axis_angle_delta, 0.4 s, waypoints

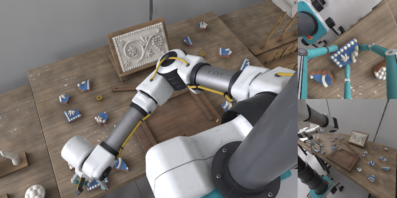R 250 238 16, 1 0 -100, 90 44 1, 57, tips 0 -34 199, 31 18 199, -30 18 199. Base. Camera -75 159 997, 50 -21 -84, -38 -93 0

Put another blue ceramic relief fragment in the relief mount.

gripper: 3.7; thumb: 0.0 1.6 -0.3; index: -1.9 -1.1 -0.5; middle: 1.9 -1.1 -0.5
base: 0.0 0.0 0.0
